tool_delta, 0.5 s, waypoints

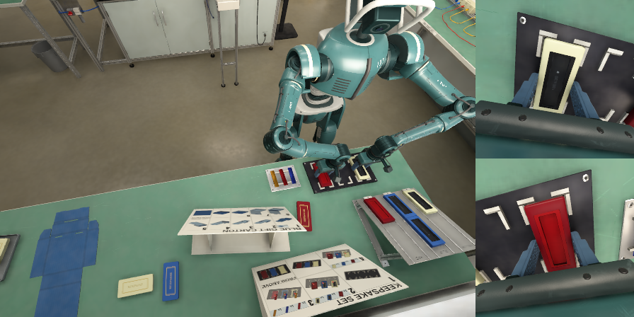R 426 959 430, 0 100 1, -98 0 -20, 54. L 618 958 467, 0 100 0, -98 0 -20, 54. Base. Camera 990, 1 88 47, 100 -1 0

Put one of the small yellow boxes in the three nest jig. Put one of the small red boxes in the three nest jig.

R500500501500501500512 L500500501501500499512 B500500500
